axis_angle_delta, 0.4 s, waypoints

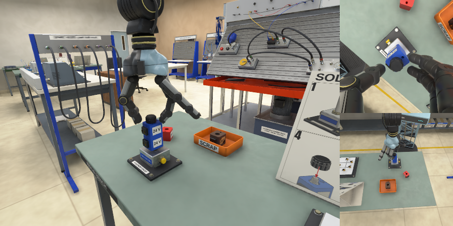R 694 -12 962, 0 0 -100, 91 -42 0, 48, tips 0 -36 176, 30 34 178, 0 34 178, -30 125 157. Camera 574 -483 1135, 34 88 -33, 93 -37 -4

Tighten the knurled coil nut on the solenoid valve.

position: 0.0 0.0 0.0; gripper: 3.9; thumb: 0.0 0.2 0.0; index: 0.0 -0.2 0.0; middle: 0.0 -0.1 0.1; ring: 0.0 0.0 0.0
